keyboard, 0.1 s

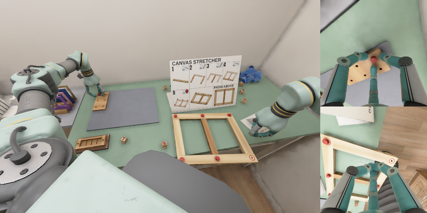R 415 465 255, 0 100 0, -17 0 -99, 0, tips 0 -6 146, 4 3 147, -6 2 147. L -416 533 592, 0 100 0, -16 0 99, 32, tips 0 24 146, 21 -12 146, -21 -12 146. Base. Head 27 48. Camera 1418, 0 75 66, 100 0 0

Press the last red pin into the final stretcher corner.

R> z48 L> index -1 0 0 middle 1 0 0
